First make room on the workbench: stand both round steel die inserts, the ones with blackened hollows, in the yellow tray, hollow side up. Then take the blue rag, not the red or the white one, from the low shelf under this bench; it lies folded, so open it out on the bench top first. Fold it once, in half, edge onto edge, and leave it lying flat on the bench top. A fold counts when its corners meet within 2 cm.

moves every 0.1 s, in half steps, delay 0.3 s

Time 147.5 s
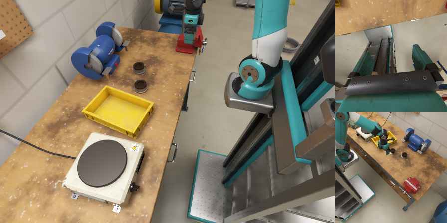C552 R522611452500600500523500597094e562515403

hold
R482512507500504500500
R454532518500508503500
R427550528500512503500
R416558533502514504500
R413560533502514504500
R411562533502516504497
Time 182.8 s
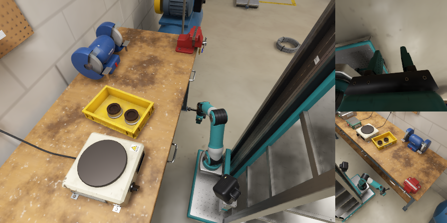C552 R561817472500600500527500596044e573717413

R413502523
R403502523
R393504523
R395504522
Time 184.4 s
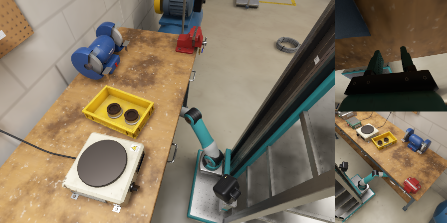C552 R483820473501600500527500596044e534736425

R418508469
R438508476
R467504488
R486502495
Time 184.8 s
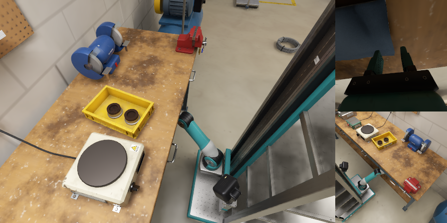C552 R463822466501600500527500596044e522745423

hold
hold
R498520499
R492540497
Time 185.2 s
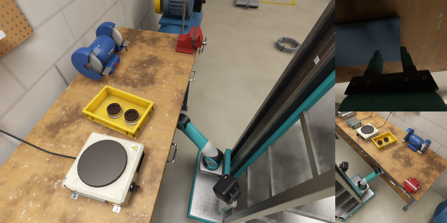C552 R458822464500600500527500596044e520748423

R492546497
R497536498
R501522498
hold
R500508500500500500490
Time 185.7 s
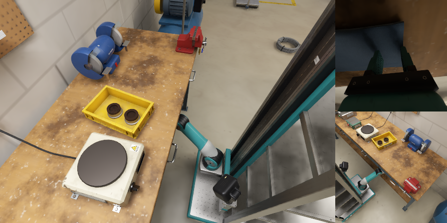C552 R457830464500600500527500596044e518751424

R500508500500500500490
R503506500498500499492
hold
R500508500
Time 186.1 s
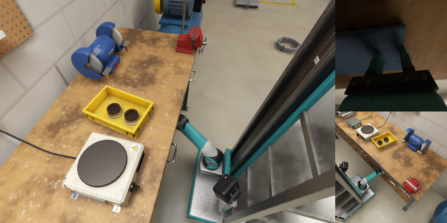C552 R457831464500600500528500596034e518751424

hold
hold
R500508500500500500490
R502508501500500500490
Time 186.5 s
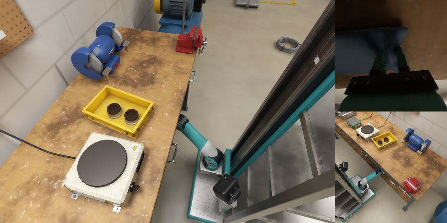C552 R457830464500600500527500596027e518752424

R503508500500500500495
hold
R500508500500500500492
R502508501500500500493
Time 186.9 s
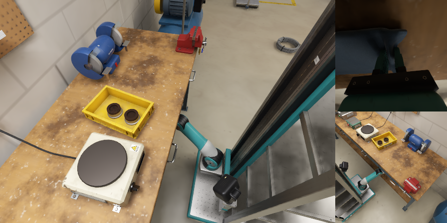C552 R457830464500600500527500596017e518751424

R502508501501500498495
R502508501501500498494
R500508500500500500495
R500508500500500500495
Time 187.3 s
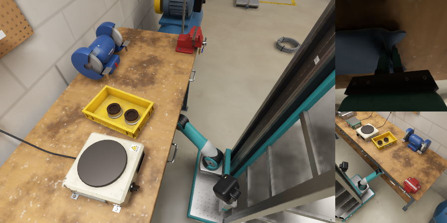C552 R457830464499600500527500596011e518751424

R502508501500500500495
hold
hold
R506480502
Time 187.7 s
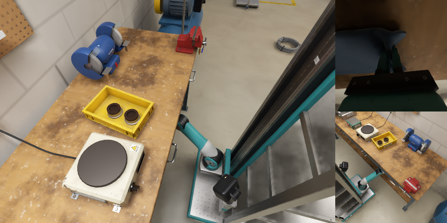C552 R457830464499600500527500596010e518751424

R515454506
R540446517
R570456527
R589472534
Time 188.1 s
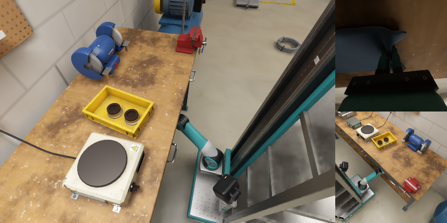C552 R459826464499600500527500596009e520749423

R597486537
R600492536500498497500
R601492535
R603492529500498500500
